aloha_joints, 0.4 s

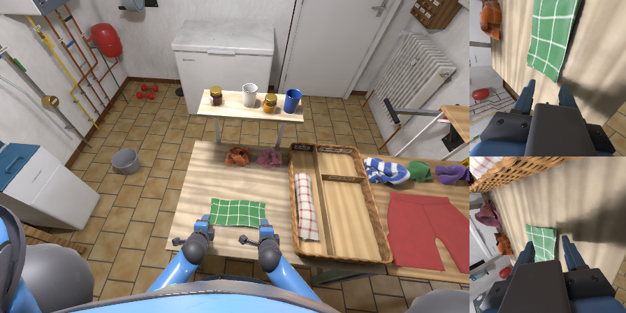R joints -41 -24 104 -32 -52 140, 366 -88 54, 64 1 -77, -77 -8 -64, 56. L joints -26 -30 107 -25 -42 -47, 363 151 57, 65 1 -76, -76 -6 -65, 49. Torso joints 802. Base. Head 6 54. Camera 103 7 918, 58 6 -81, 10 -99 0
[-0.446, -0.522, 1.868, -0.439, -0.736, -0.828, 0.52, -0.717, -0.425, 1.812, -0.553, -0.900, 2.444, 0.60, 0.802, 0.000, 0.000, 0.000, 0.100, 0.946]

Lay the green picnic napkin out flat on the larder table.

[-0.268, -0.514, 1.957, -0.233, -0.838, -0.957, 0.53, -0.646, -0.344, 1.851, -0.345, -1.051, 1.992, 0.60, 0.802, 0.000, 0.000, 0.000, 0.100, 0.946]
